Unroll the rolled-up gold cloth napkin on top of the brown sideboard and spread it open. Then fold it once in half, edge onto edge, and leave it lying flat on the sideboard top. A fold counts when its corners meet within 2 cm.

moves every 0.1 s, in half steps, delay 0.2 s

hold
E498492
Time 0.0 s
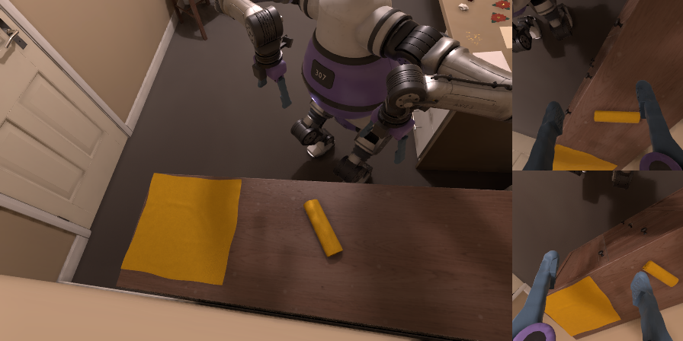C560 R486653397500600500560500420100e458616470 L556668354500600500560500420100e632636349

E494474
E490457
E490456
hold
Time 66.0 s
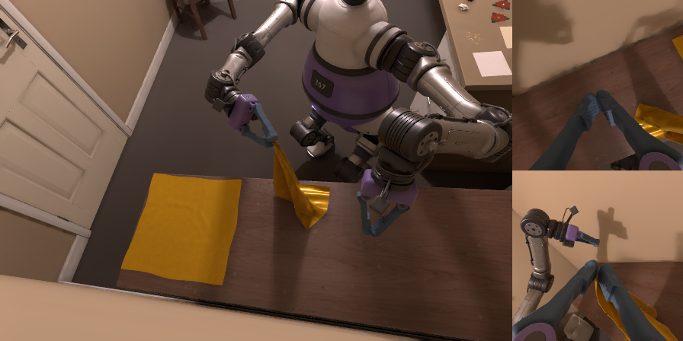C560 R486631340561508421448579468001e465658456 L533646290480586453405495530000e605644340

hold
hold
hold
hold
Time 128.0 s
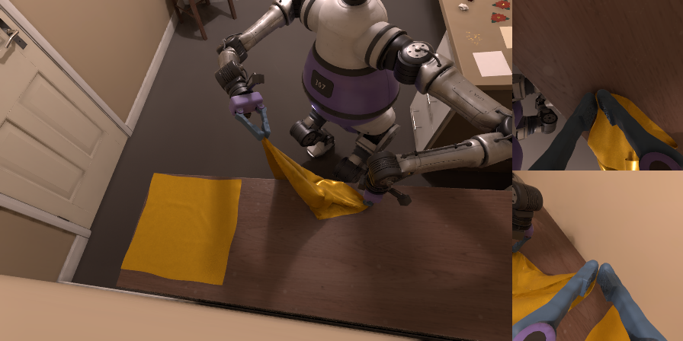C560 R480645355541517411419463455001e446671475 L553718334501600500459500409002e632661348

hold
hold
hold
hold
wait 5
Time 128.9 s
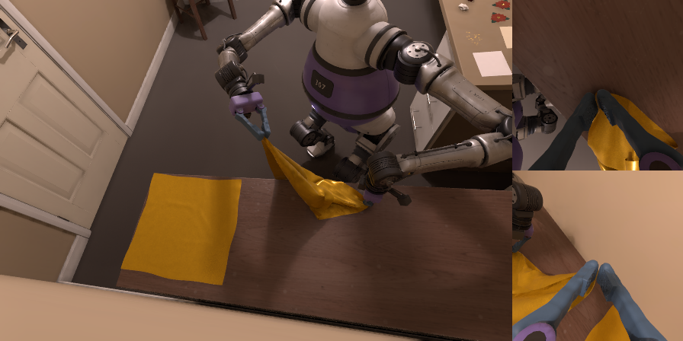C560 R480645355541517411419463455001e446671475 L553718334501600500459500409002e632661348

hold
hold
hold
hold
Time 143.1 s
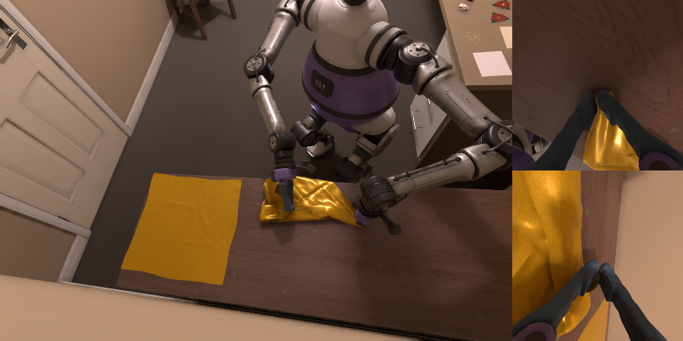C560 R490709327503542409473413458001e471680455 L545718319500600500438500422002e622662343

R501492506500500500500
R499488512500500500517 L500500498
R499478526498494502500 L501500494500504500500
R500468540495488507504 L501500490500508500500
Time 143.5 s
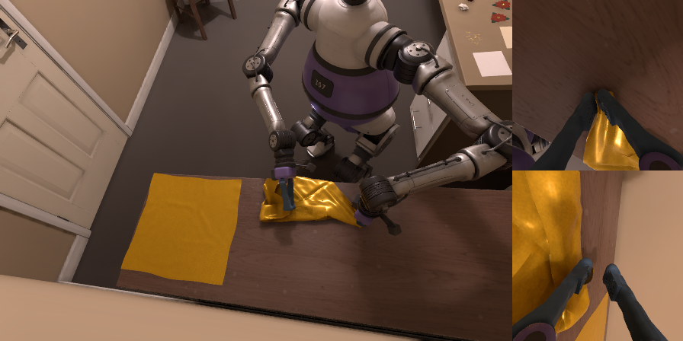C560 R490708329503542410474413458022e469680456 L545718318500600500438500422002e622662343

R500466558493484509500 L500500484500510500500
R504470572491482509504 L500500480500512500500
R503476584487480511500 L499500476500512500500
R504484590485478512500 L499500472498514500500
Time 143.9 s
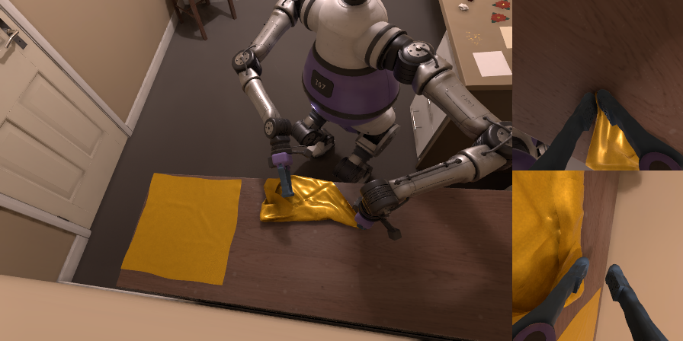C560 R490700341510538408484409461030e456680467 L546718315500600501432500427002e621662343

R502496590485476510500 L499500468498514500500
R502508588485476510504 L499500468500514500500
R503520584483476508500 L499500468500514500500
R506528578483476508500e476534577 L499500468498514500500
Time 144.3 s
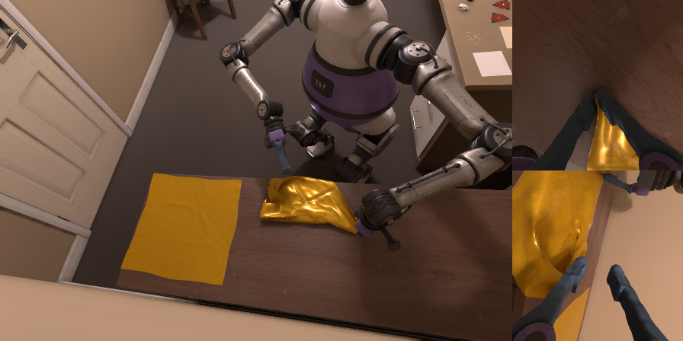C560 R490699361523529407498405470034e443683485 L545718308500600501425500434002e618662342

R512538569485478510500e489544568 L501500468498514500500
R515546561485482508500e497546561 L501500470500512500500
R515552547485484508500e503540546 L499500472500510500500
R514554535485484508500e503526530 L499498476500510500500
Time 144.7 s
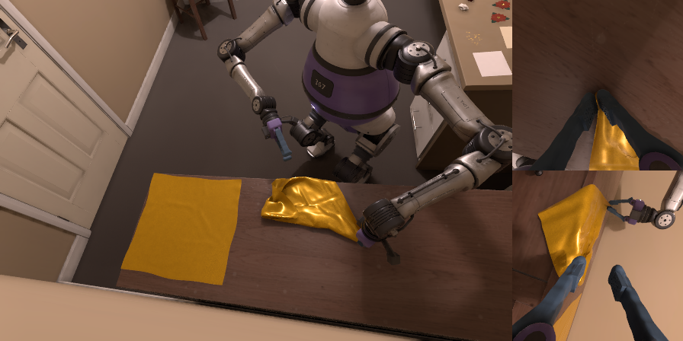C560 R492705375534520408507402481034e440690497 L545718302500600500419500442002e616662341

R510548519485486506500 L500500484498508500500
R507540509487488505500 L499500490498506500500
R506530503488488505500e499490488 L499500494
R504526502490490503500e498488486
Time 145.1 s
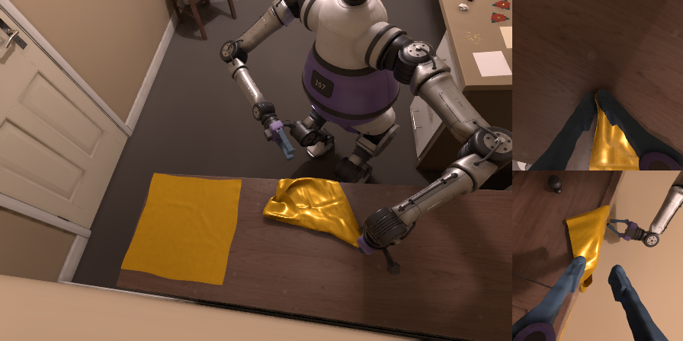C560 R495717382544511411514401495034e441697504 L545718297500600500415500448002e613663340

R502514500494496501500e499494492
Re500498498
R500500500
hold
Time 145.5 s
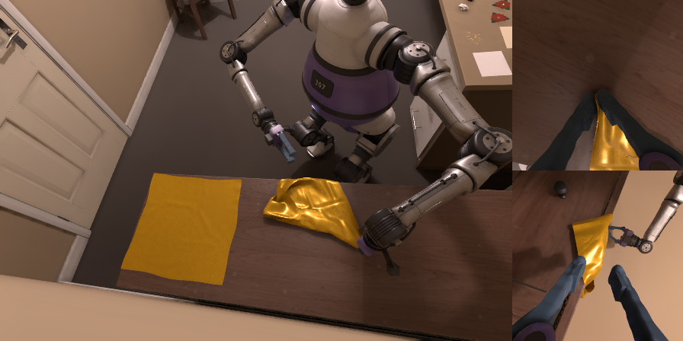C560 R495721382548507412515401501034e441695502 L545718297500600500415500448002e613663340

hold
hold
hold
hold
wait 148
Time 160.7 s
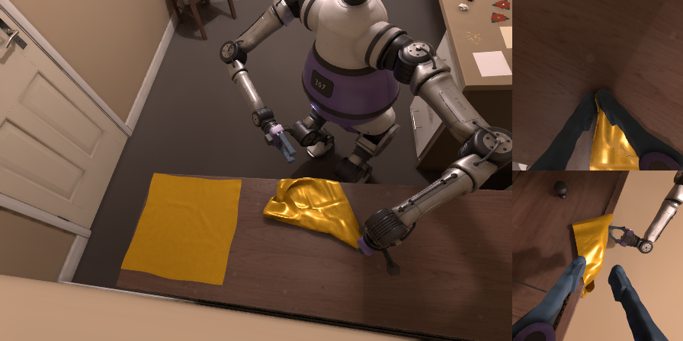C560 R495721382548507412515401501034e441695502 L545718297500600500415500448002e613662340

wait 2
Re496490498
Re493480491
Re491472489
Re492468483
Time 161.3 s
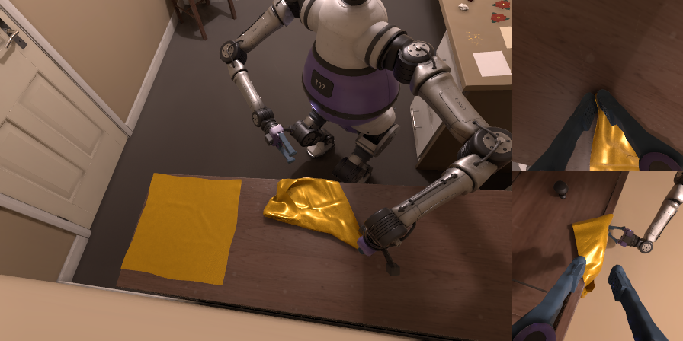C560 R495721382548507412515401501034e440693502 L545718297500600500415500448002e613663340

Re492464481
Re492460479
Re493452475
Re497446468
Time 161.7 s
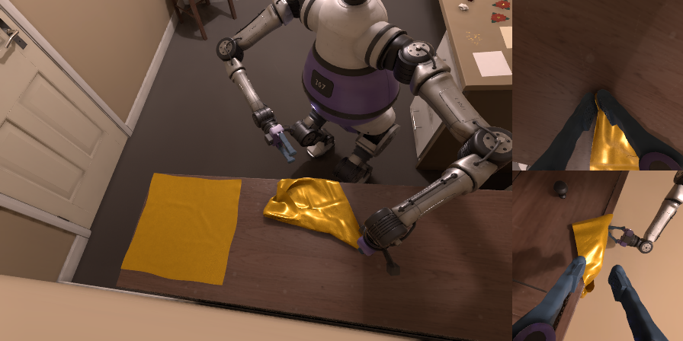C560 R495721382548507412515401501034e438685498 L545718297500600500415500448002e613663340

R502500500500500500496e500446466
R506502497500504498500e502478482 L493500495500504500500
R514502497500510496500 L484500486498510500500
R522504498497514494500 L473500477494516503500
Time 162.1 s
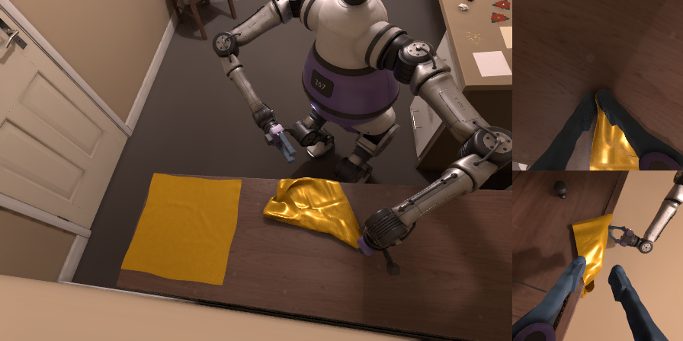C560 R495721382548507412515401501034e438677492 L545718297500600500415500448002e613662340

R528504495497514492500 L465500470492522503500
R533504492497516492500 L460500464490524503500
R539504492495516492500 L456500463490526503500e457496493
R537504492495516492500 L455500461490526501500e453494495
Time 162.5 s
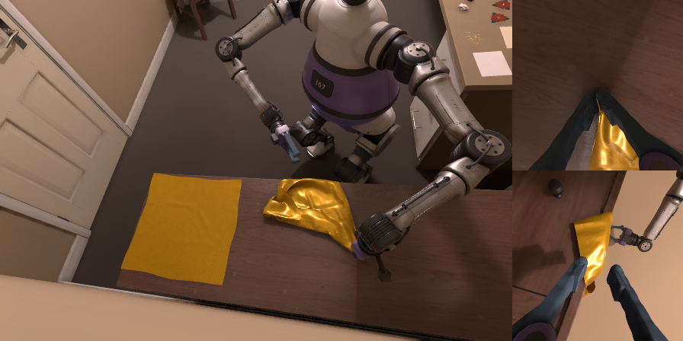C560 R500721381540504408511401501030e440685493 L540718292499600497409498458002e607663339

R533506492497514492500 L455500461488524501500
R529506493497512492500 L460500464488522501500
R523504493497512492500 L464500468490520501500
R517502494497512494500 L471500475492516501500
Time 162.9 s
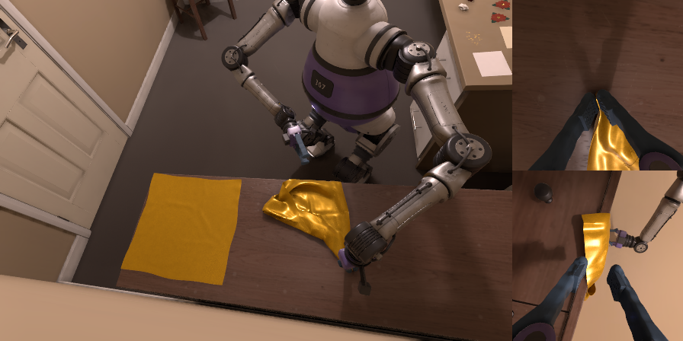C560 R509723379528498404504400503030e446694488 L529718282496599489402494479002e594663337

R516502496497512494500 L480500482492512501500
R510500499497508494500 L491500491
R504500500 L498500496
hold
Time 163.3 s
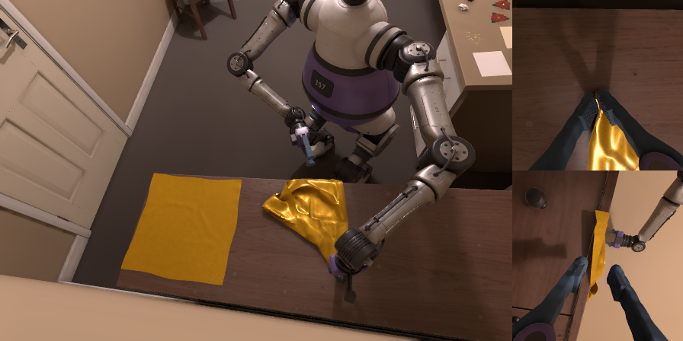C560 R513723378519495402500400505030e450698486 L523718277494599484401492490002e588663337

hold
hold
hold
hold
hold
hold
L500500500
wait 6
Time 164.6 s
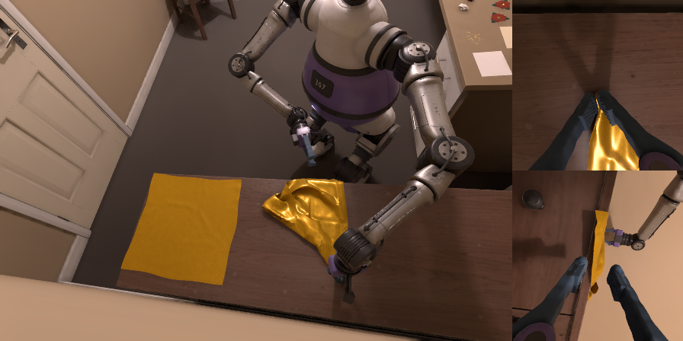C560 R513723378519495402499400505030e450698486 L523718277494598484401492490002e588663337

hold
hold
hold
hold
hold
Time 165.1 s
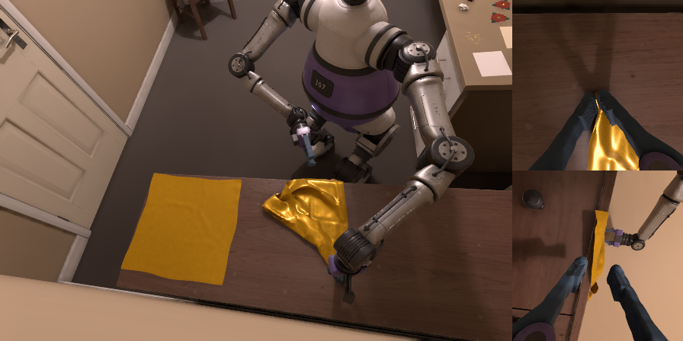C560 R513723378519495402499400505030e450698486 L523718277494598484401492490002e588663337

hold
hold
hold
hold
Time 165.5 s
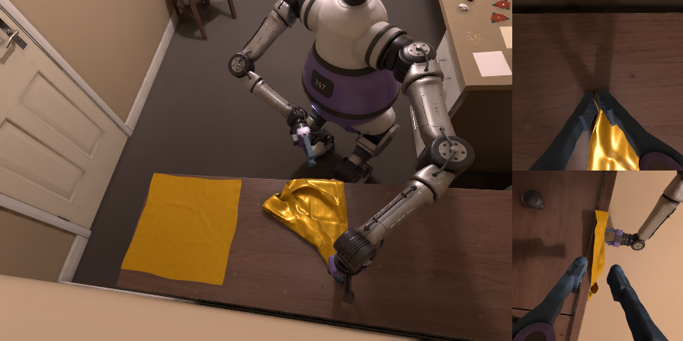C560 R513723378519495402499400505030e450698486 L523718277494598484401492490002e588663337

hold
hold
hold
hold
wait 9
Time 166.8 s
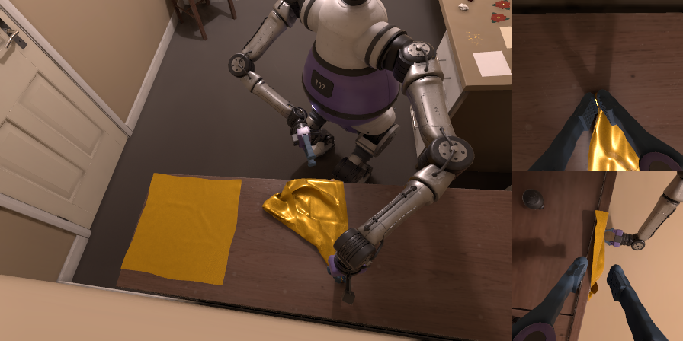C560 R513723378519495402499400505030e450698486 L523718277494598484401492490002e588663337

hold
hold
hold
hold
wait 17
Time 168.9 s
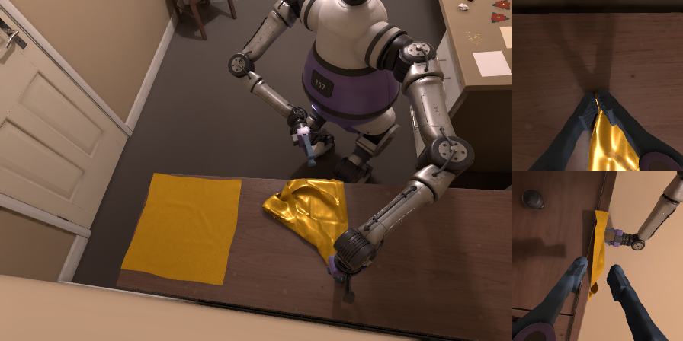C560 R513723378519495402499400505030e450698486 L523718277494598484401492490002e588663337

hold
hold
hold
hold
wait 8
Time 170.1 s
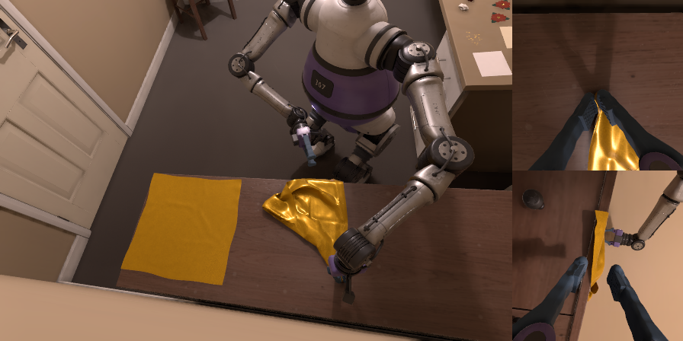C560 R513723378519495402499400505030e450698486 L523718277494598484401492490002e588663337

hold
hold
hold
hold
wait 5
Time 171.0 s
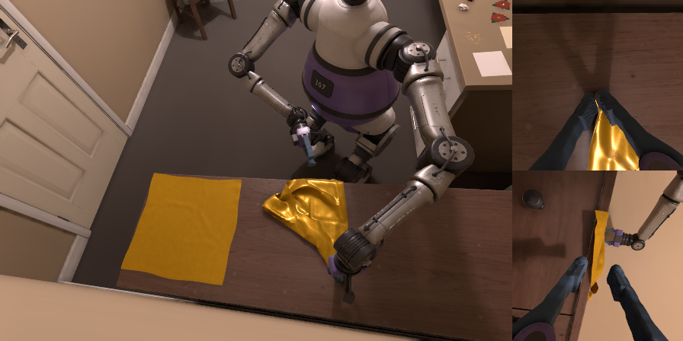C560 R513723378519495402499400505030e450698486 L523718277494598484401492490002e588663337

hold
hold
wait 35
R523504487492500501497
R545510473484502504500
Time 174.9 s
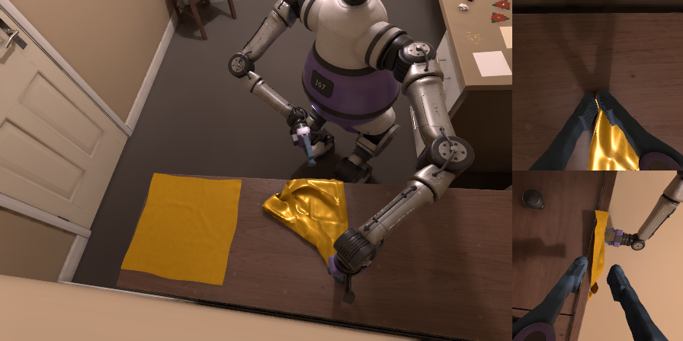C560 R513723378519495402499400505030e450698486 L523718277494598484401492490002e588663337

R551512470482502504500
R545510473482502504500
R539508474482502502500
R535508472482502502500
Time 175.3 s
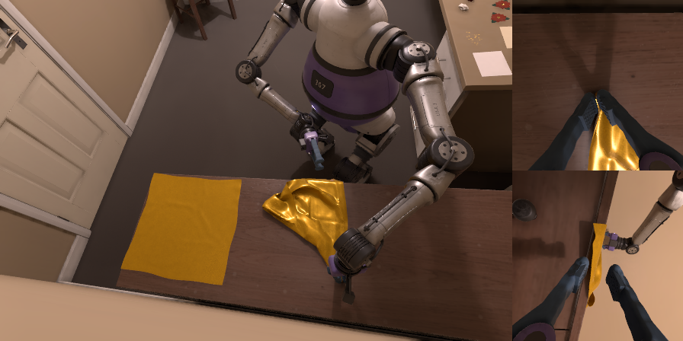C560 R522725373518484403501401516027e461706479 L523718277494598484401492490002e588663337

R531508474482504504500
R528506477484504504500
R520504476484502502500
R512500479484502502500
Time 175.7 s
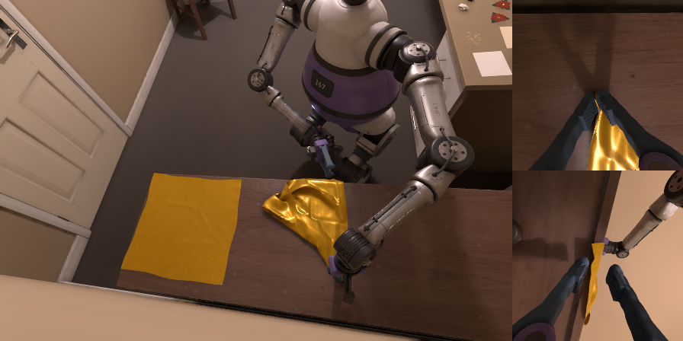C560 R529726367516472405504404529027e469710474 L523718277494598484401492490002e588663337

R507500487490502503500
hold
hold
hold
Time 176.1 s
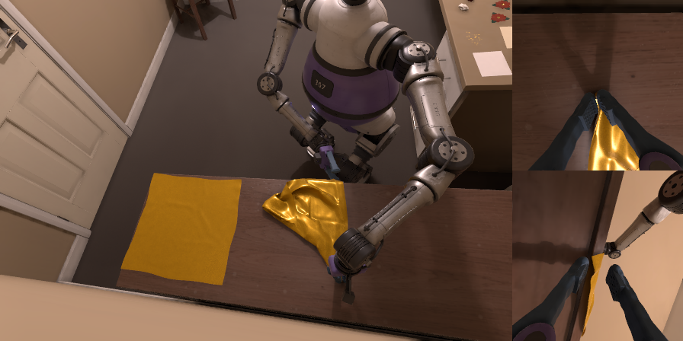C560 R532727363516462409506408539027e478712469 L523718277494598484401492490002e588663337

hold
hold
hold
hold
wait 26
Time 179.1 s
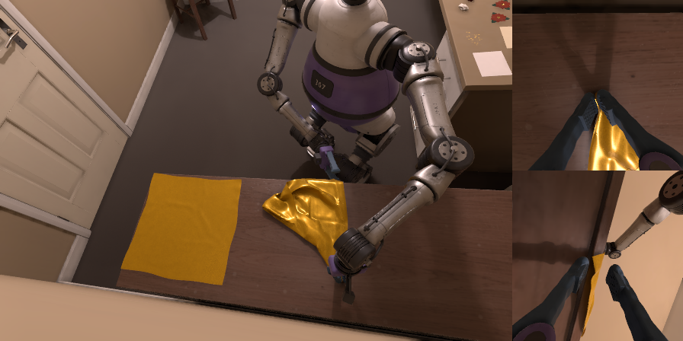C560 R532727363516463409506408539027e478712469 L523718277494598484401492490002e588663337

hold
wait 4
R501498492
R502494482
R502490478
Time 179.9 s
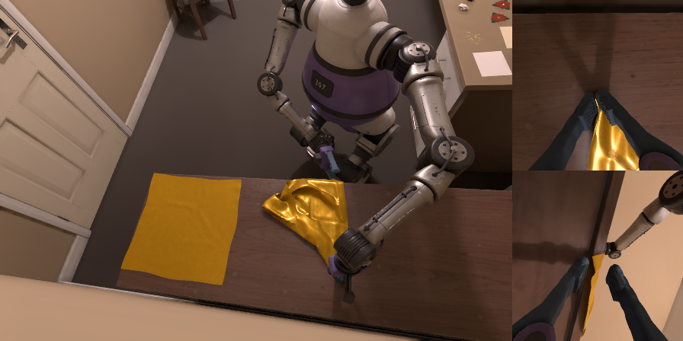C560 R532727362515463409506408539027e478712469 L523718277494598484401492490002e588663337

R500490480500500500494
R501492488
R502494496500500500485
R500496498
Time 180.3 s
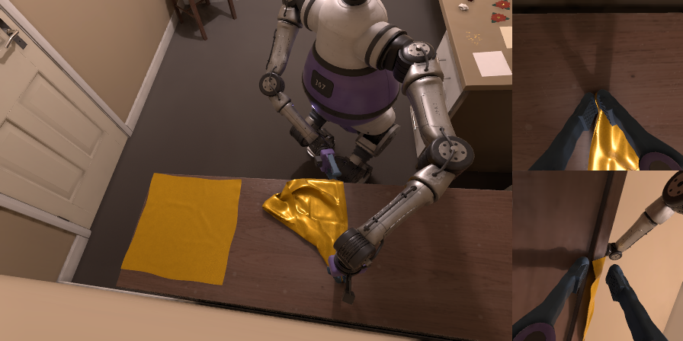C560 R532725358516463409506408539021e480711466 L523718277494598484401492490002e588663337

R498496498500500500495
R498496496
R500494496500500500495
hold
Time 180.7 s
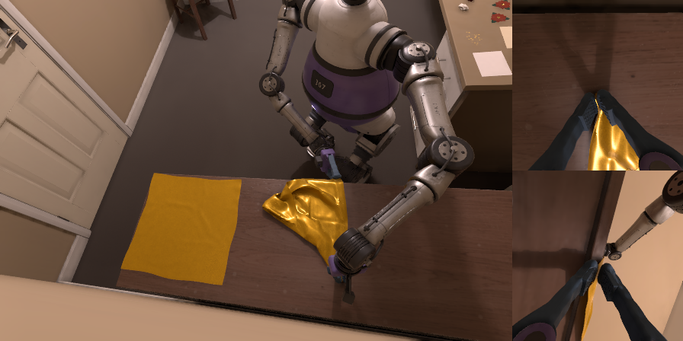C560 R532724358516462409506408539004e480710466 L523718277494598484401492490002e588663337

R500496500
hold
R500498502
R500498502
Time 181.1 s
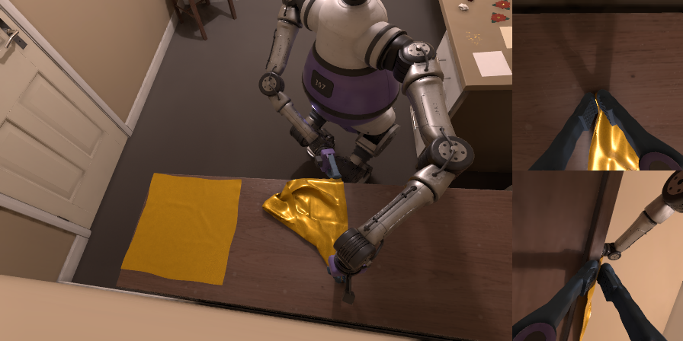C560 R532723358516462409506408539002e480710466 L523718277494598484401492490002e588663337

hold
hold
hold
hold
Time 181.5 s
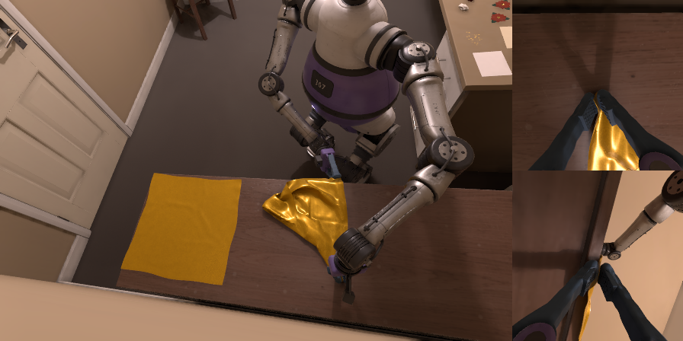C560 R532723358516462409506408539002e479710466 L523718277494598484401492490002e588663337

hold
hold
hold
hold
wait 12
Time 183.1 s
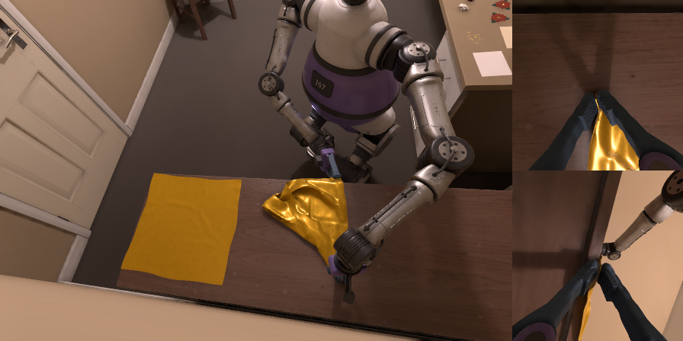C560 R532723358516462409506408539002e479710466 L523718277494598484401492490002e588663337

hold
hold
hold
hold
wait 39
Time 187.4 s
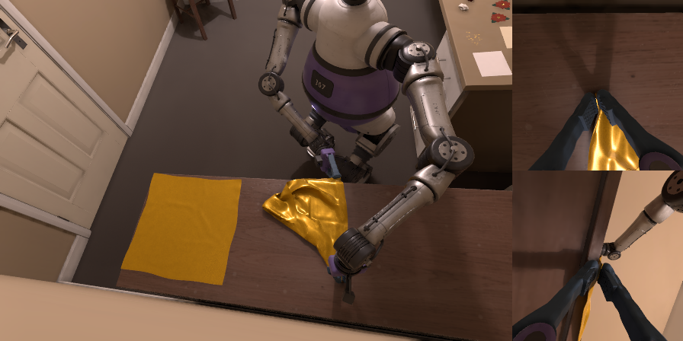C560 R532723358516462409506408539002e479710466 L523718277494598484401492490002e588663337

hold
hold
hold
hold
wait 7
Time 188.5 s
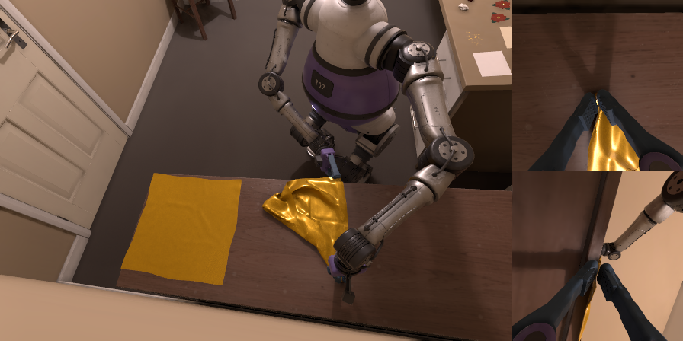C560 R532723358516462409506408539002e479710466 L523718277494598484401492490002e588663337

hold
hold
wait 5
R502484500507494489500e486486498 L500492504498504502500
R504468500512488479500 L503482508496506502500
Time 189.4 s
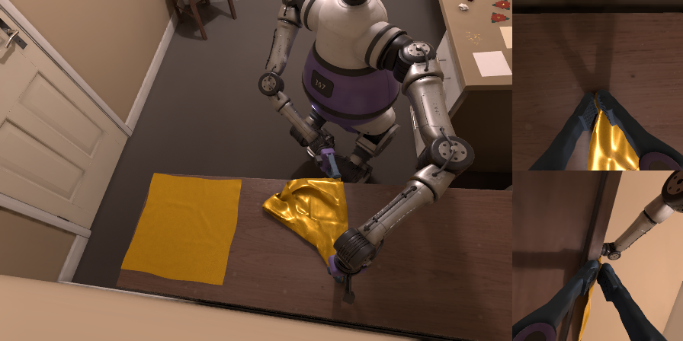C560 R532723358516462409506408539002e479710466 L523718277494598484401492490002e588663337

R506454499514484476500 L504468504494504501500
R506446497513482474500 L506456499492506501500
R507436493513480472500 L508444497490506501500
R511430493515480472500 L510438497488506501500
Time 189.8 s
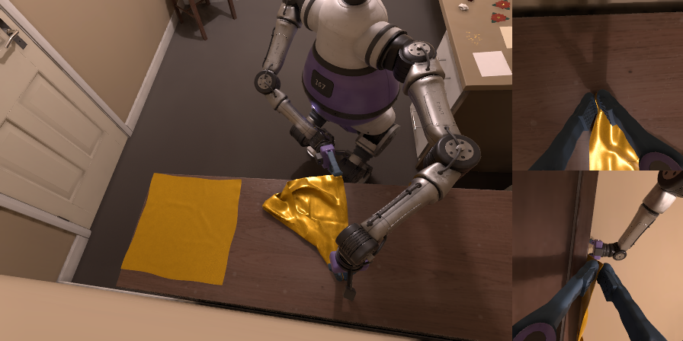C560 R533715358519468407488405530002e473705466 L524713278492598480401491494002e593661337

R511426491517482472500 L509432493486506502500
R513420489517482472500e479458488 L511426491486506502500
R515416486517482474500e482450482 L515422486486506500500
R519416486519484474500e486444479 L514420482484506500500e514472502
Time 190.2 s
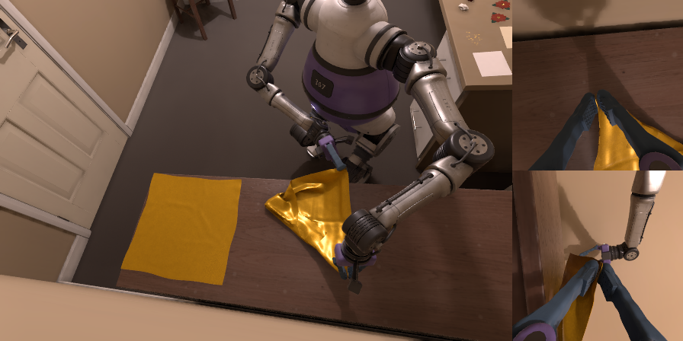C560 R535701356525474407467407517002e469700466 L525701277490596472401489499002e597658337

R518414484521484472500 L514418482484504500500e513470505
R518412484521484474500 L516416482484504500500
R516414482521486474500 L514418482484506500500
R516414482521486474500 L514416482484506500500
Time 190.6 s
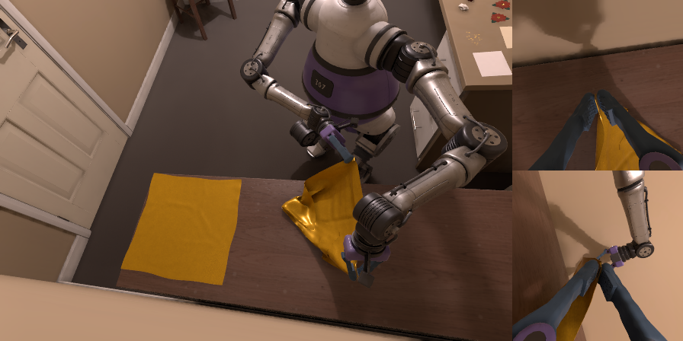C560 R539680352534483407445417495002e465683460 L529680273488591460401489505002e600651338

R514412482521486474500 L514416482484504498500
R514414482523486475500 L514416482484504498500
R512420483523486475500 L512420483484504498500
R512426485523488475500 L510426485484504498500
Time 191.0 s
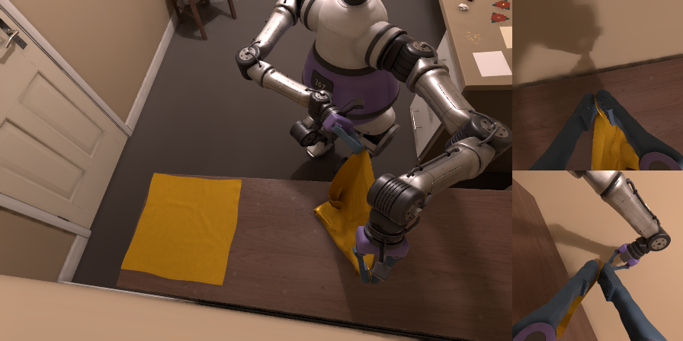C560 R543660348541491409431432476002e465662456 L533661269487585450401491510002e600646339

R513432487523488475500 L510434485486504500500
R513436489523490475500 L513438487488502499500e497474506
R513442491523490475500 L511442489490502499500
R511448493523490475500 L509444491490502499500
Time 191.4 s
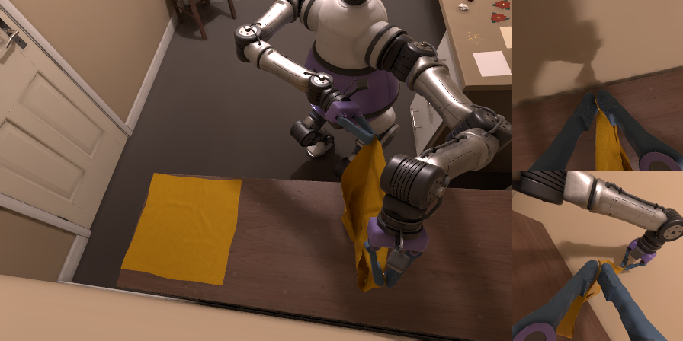C560 R546644345549498413423452458002e469643455 L535645266486580441401493514002e599640340

R507456493523490475500 L507454491490502499500
R505462493524490477500 L505464493492500499500
R504474496522492480500 L504474496494500501500
R504482498518494482500 L504482498494500501500
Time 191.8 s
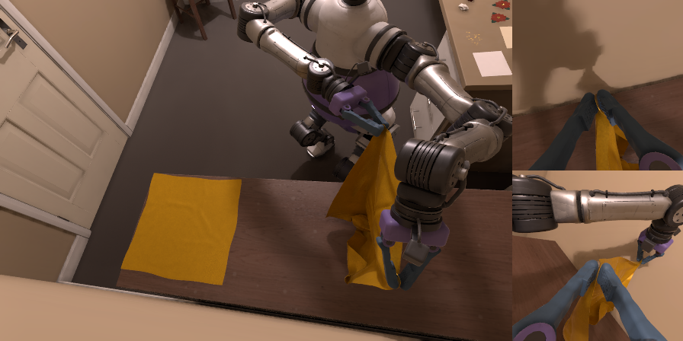C560 R548634343555503417420473446002e474631457 L537635264486576436401495516002e597637341

R502492498511496489500 L502492498
L500498498
hold
hold
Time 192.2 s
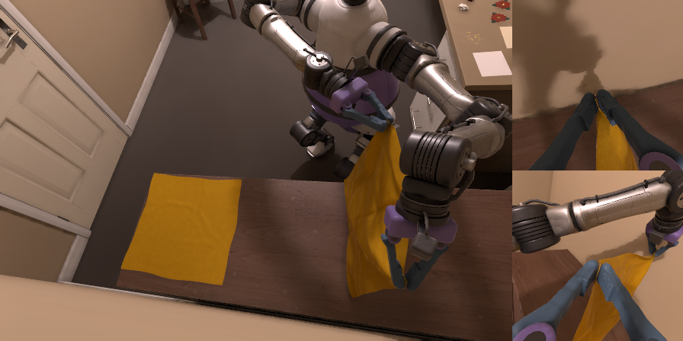C560 R549629343560507420421492440002e479623458 L538630263486573433401496516002e597636341

hold
hold
hold
hold
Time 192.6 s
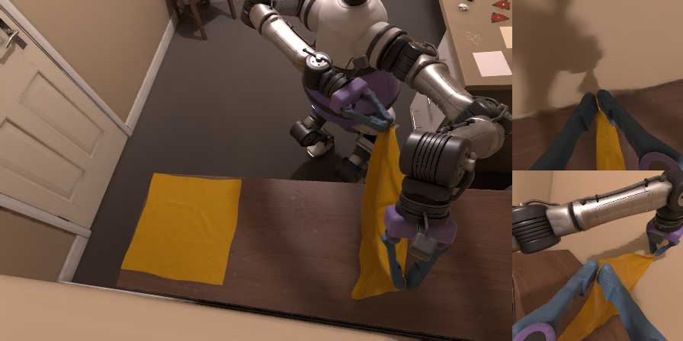C560 R549630343560507420421491440002e479623458 L538630263486573433401496516002e597636341

hold
hold
hold
hold
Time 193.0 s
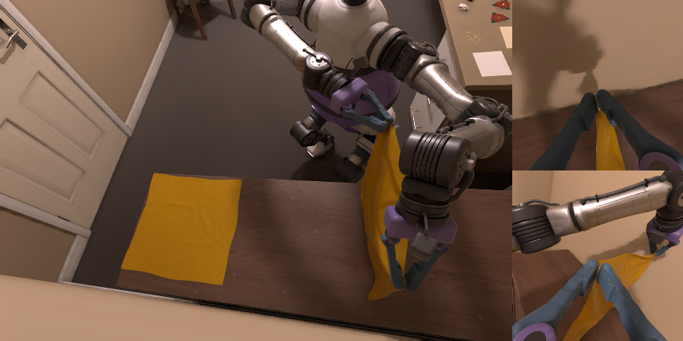C560 R549630343560507420421491440002e479623458 L538630263486573433401496516002e597636341

hold
hold
hold
hold
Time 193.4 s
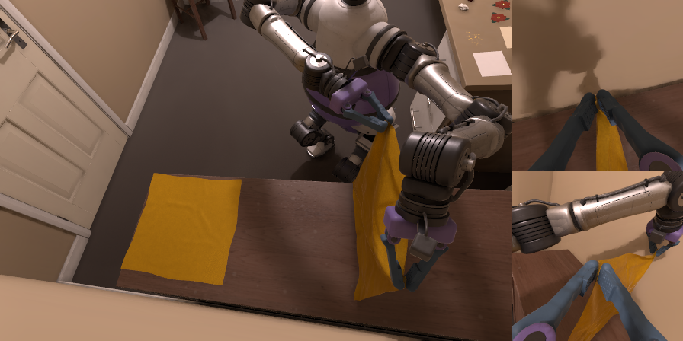C560 R549630343560507420421491440002e479623458 L538631263486573433401496516002e597636341

hold
hold
hold
hold
